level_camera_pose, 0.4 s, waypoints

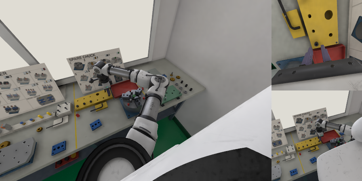R -216 546 467, 0 100 -1, -43 1 90, 28. Base. Head -26 49. Camera 1468, 0 75 66, 100 0 0
R446637367500600499457501590028 B500500500 E500500

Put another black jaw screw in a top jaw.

R446639367500600500457500590028
